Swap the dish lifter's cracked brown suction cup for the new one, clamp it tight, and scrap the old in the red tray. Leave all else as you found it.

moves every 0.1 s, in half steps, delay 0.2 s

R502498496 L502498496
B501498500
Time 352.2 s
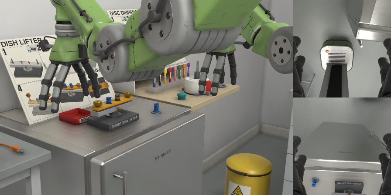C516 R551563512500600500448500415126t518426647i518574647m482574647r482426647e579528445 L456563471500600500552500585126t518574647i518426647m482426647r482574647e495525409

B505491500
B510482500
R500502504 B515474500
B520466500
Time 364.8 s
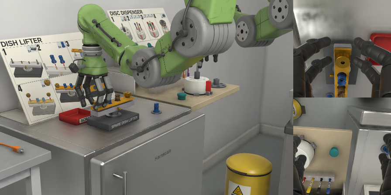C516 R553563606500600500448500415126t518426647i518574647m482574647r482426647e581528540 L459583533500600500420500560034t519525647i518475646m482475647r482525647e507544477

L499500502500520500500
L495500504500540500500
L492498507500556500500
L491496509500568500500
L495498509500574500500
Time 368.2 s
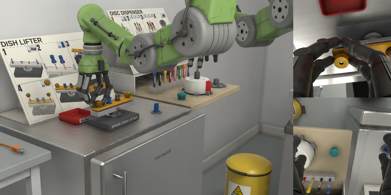C516 R553563606500600500448500415126t518426647i518574647m482574647r482426647e581528540 L459584541500600500573500568000t519505647i518490647m482479647r482519647e506536481

L498500495500486500500t500487493i500519489m500521492r500479491
Lt500476485i500533477m500536481r500465481
Lt500470478i500541467m500544471r500455470
Li500541468m500543472r500456471
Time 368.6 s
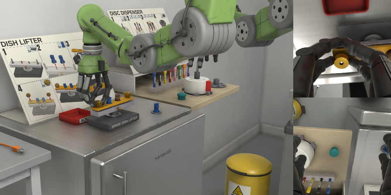C516 R553563606500600500448500415126t518426647i518574647m482574647r482426647e581528540 L458584541500600500569500573000t519503646i518493646m482482646r482517646e505536481

Lt500471479
L501496498500498500500t500472480
L501496498500494500500
L500496496500488500500
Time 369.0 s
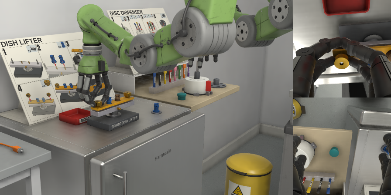C516 R553563606500600500448500415126t518426647i518574647m482574647r482426647e581528539 L458584541500600500568500573000t519502645i518493646m482482646r482517646e505536481

L500496496500486500500
L500498496500486500500
hold
hold
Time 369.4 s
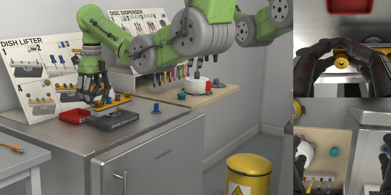C516 R553563606500600500448500415126t518426647i518574647m482574647r482426647e581528539 L458584540500600500561500579000t519502645i518493646m482482646r482516646e505537481

L500498496500490500500
L500498496500482500500
L499498493500478500500
L501496494500478500500
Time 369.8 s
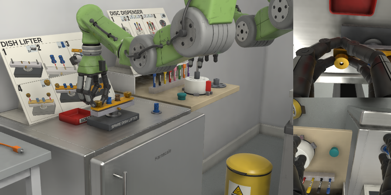C516 R553563606500600500448500415126t518426647i518574647m482574647r482426647e581528539 L458584540500600500555500584000t519502645i518493646m482482646r482516646e505537481

L500498496500478500500
L500498496500480500500
L500498496500488500500
hold
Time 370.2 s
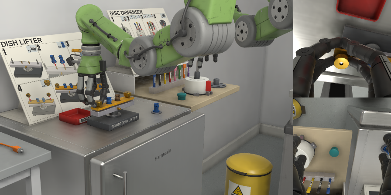C516 R553563606500600500448500415126t518426647i518574647m482574647r482426647e581528539 L458584539500600500541500591000t519502645i518493646m482482646r482516646e505537480

hold
L500498496500484500500
L501498494500466500500
L500498491500452500500
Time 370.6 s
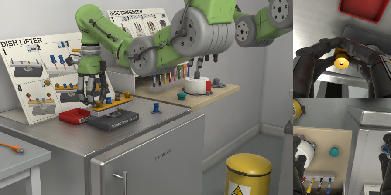C516 R553563606500600500448500415126t518426647i518574647m482574647r482426647e581528539 L457584539500600500535500594000t519502645i518493646m482482646r482516646e505538480

L500498491500444500500
L501498489500440500500
L504498488500438500500
L506498489500438500500
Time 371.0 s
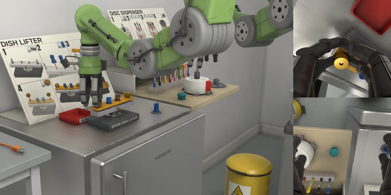C516 R553563606500600500448500415126t518426647i518574647m482574647r482426647e581528539 L457584537500600500496500600000t519502645i518493646m482482646r482516646e505539479

L506498489500438500500
L507498490500438500500
L506498492500438500500
L508498493500438500500
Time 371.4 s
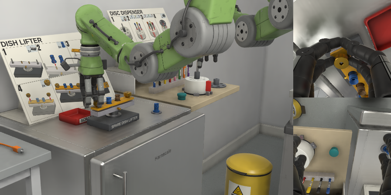C516 R552563606500600500448500415126t518426647i518574647m482574647r482426647e581528539 L458584535499600500451500587000t519502645i518493646m482482646r482516646e506542478

L508498493500440500500
L510498494501440498500
L513498493501438498500
L512498495500438500500
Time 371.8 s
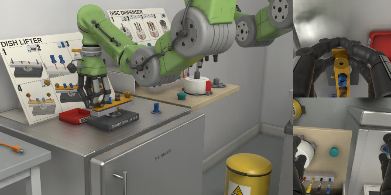C516 R553563606500600500448500415126t518426647i518574647m482574647r482426647e581528540 L459584534500600500417499556000t519502645i518493646m482482646r482516646e507544477

L514498496500438500500
L513498498500438500500
L513498498499438497500
L512496499501440498500
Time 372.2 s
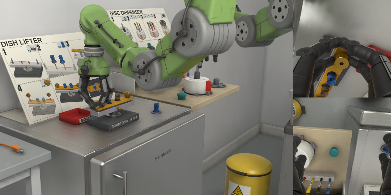C516 R553563606500600500448500415126t518426647i518574647m482574647r482426647e581528539 L461584533499600500400499507000t519502645i518493646m482483646r482516646e508546476

L512496502500440500500
L512496502500440500500
L512496504500438500500
L512496504500438500500
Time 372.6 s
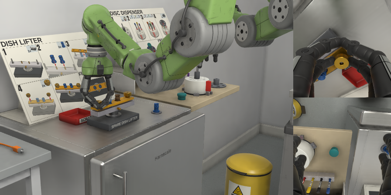C516 R553563606500600500448500415126t518426647i518574647m482574647r482426647e581528540 L463584533500600500406500467000t519502645i518493646m482483646r482516646e509547476

L511496506501440498500
L510496507501440498500
L510496507502440501500
L508498506502448501500
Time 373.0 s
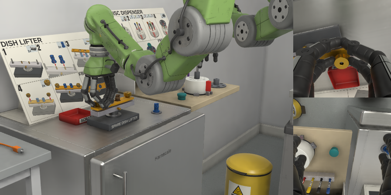C516 R553563606500600500448500415126t518426647i518574647m482574647r482426647e581528539 L465584534500600500430500428000t519502645i518493646m482483646r482517646e509548477

L506498506500462500500
L505498503500480500500
Le502476496
hold
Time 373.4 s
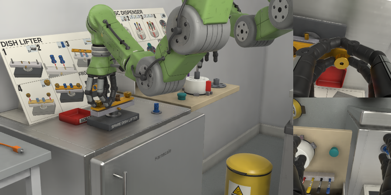C516 R553563606500600500448500415126t518426647i518574647m482574647r482426647e581528540 L466584535500600500455500411000t519502645i518493646m482483646r482517646e509549478

Le502474496
hold
hold
L501498498500500500500
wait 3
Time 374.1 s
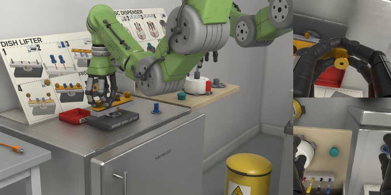C516 R553563606500600500448500415126t518426647i518574647m482574647r482426647e581528540 L466584535500600500455500411000t519502645i518493646m482483646r482516646e509549478

L501498498500500500500
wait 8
Lt500475483i500538472m500540476r500459475
Lt500491493i500520487m500525488r500475488
Lt500512500i500495498m500504498r500497498
Lt500521502i500483501m500494501r500507501
Lm500493501r500508500
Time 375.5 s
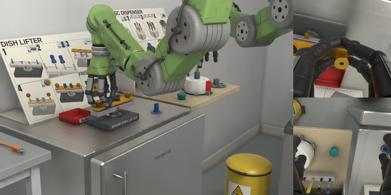C516 R553563606500600500448500415126t518426647i518574647m482574647r482426647e581528540 L466584535500600500455500411000t519505644i518494644m482482646r482517646e509549478

Lm500493501r500508501
Lm500496500r500504500
Lm500499500r500501500
Lr500499500
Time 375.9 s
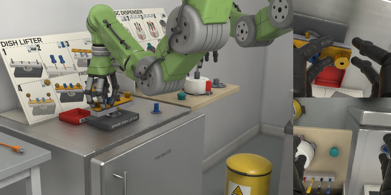C516 R553563606500600500448500415126t518426647i518574647m482574647r482426647e581528540 L466584535500600500455500411031t519524647i518477646m482475646r482525647e509549478

Li500499500
L500498496500512500500
L501498494500538500500
L498498492500562500500m500501500
L495498488501584498500
L492498489500596500500
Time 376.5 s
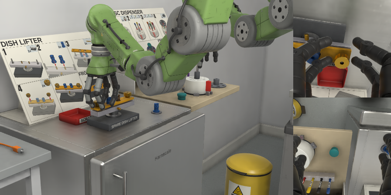C516 R553563606500600500448500415126t518426647i518574647m482574647r482426647e581528540 L466583535500600500439500420032t519524647i518476646m482476646r482525647e509548477

L489498492500600500500
L486498492500600500500
L485498494502600501500
L483498498502602501500
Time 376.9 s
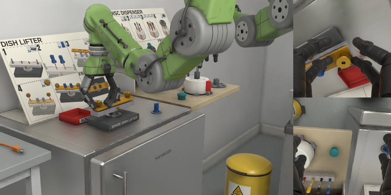C516 R553563606500600500448500415126t518426647i518574647m482574647r482426647e581528540 L463583533500600500402500480032t519524647i518476647m482476646r482525647e508546476

L486500501500600500500
L486498504500600500500
L489498508502600501500
L491498509501602503500
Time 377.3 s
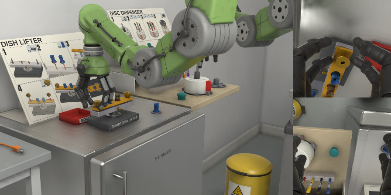C516 R553563606500600500448500415126t518426647i518574647m482574647r482426647e581528540 L460584533501600500415501552032t519524647i518476647m482476646r482525647e507542477

L494498511501600503500
L498498512502600501500
L499498515502600501500
L501498514500600500500
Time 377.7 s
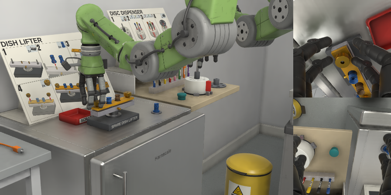C516 R553563606500600500448500415126t518426647i518574647m482574647r482426647e581528540 L458583536500600500474500597032t519524647i518476647m482476646r482525647e506539479

L504496514500600500500
L508498511502594501500
L507498508502578501500
L507498504500552500500
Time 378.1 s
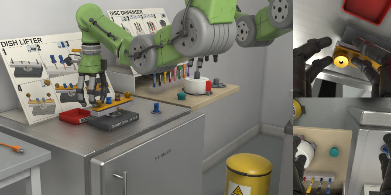C516 R553563606500600500448500415126t518426647i518574647m482574647r482426647e581528539 L458583540500600500548500588032t519524647i518476647m482476646r482525647e506535480

L504498500500524500500
hold
hold
Lt500497500i500502500m500502500r500498500
